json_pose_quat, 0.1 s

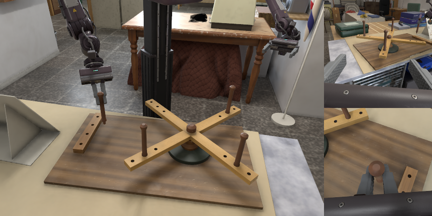R 308 -497 197, 63 -14 -76, -20 -98 0, 14. L 434 318 266, 31 -94 -12, -95 -30 -6, 110. Base. Camera 1026 -709 645, -70 46 -55, 54 84 2
{"right": {"position": [0.308, -0.497, 0.197], "rotation": [0.037, 0.934, -0.095, 0.342], "gripper": 0.014}, "left": {"position": [0.434, 0.318, 0.266], "rotation": [0.373, 0.591, -0.460, 0.548], "gripper": 0.110}, "base": [0.000, 0.000, 0.000]}

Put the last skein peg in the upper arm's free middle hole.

{"right": {"position": [0.311, -0.465, 0.203], "rotation": [0.009, 0.939, -0.018, 0.344], "gripper": 0.000}}
